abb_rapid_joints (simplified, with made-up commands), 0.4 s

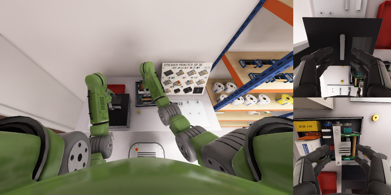R joints -22 20 31 55 131 133 -30, 558 -1 137, 0 0 -100, -100 -6 0, 68, tips 19 -42 147, 18 42 147, -18 42 147, -18 -42 146. L joints 10 -38 82 69 119 149 -70, 412 254 188, 0 0 -100, 100 0 0, 46, tips 18 31 147, 18 -31 146, -18 -31 147, -18 31 146. Torso joints 845. Base. Head 0 60. Camera 99 1 825, 50 0 -87, 0 -100 0
T_ROB_R: MoveAbsJ [-22.3,19.9,30.7,54.7,131.3,132.7,-30.1], v10, fine, tool0;
T_ROB_R: g_MoveTo 68.1;
T_ROB_R: Set_thumb [18.6,-41.9,147.0];
T_ROB_R: Set_index [18.4,42.2,146.9];
T_ROB_R: Set_middle [-18.4,41.7,146.6];
T_ROB_R: Set_ring [-18.4,-42.0,146.4];
T_ROB_L: MoveAbsJ [9.7,-37.9,82.4,68.6,119.2,148.9,-70.4], v10, fine, tool0;
T_ROB_L: g_MoveTo 45.7;
T_ROB_L: Set_thumb [18.5,30.7,146.6];
T_ROB_L: Set_index [18.4,-31.0,146.3];
T_ROB_L: Set_middle [-18.4,-31.0,146.8];
T_ROB_L: Set_ring [-18.4,30.9,146.4];
Set_torso [844.7];
Set_base [0.0,0.0,0.0];
Set_head [0.1,60.0];

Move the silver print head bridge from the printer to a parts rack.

T_ROB_R: MoveAbsJ [-22.4,19.9,29.3,55.0,132.6,130.8,-28.7], v30, fine, tool0;
T_ROB_R: g_MoveTo 68.4;
T_ROB_R: Set_thumb [18.6,-41.7,147.0];
T_ROB_R: Set_index [18.4,41.9,146.9];
T_ROB_R: Set_middle [-18.4,42.0,146.6];
T_ROB_R: Set_ring [-18.4,-42.1,146.3];
T_ROB_L: MoveAbsJ [9.7,-37.9,82.5,68.6,119.2,148.9,-70.4], v10, fine, tool0;
T_ROB_L: g_MoveTo 46.5;
T_ROB_L: Set_thumb [18.5,30.9,146.6];
T_ROB_L: Set_index [18.4,-31.9,146.0];
T_ROB_L: Set_middle [-18.4,-31.7,146.5];
T_ROB_L: Set_ring [-18.4,31.2,146.1];
Set_base [-0.1,0.1,0.0];
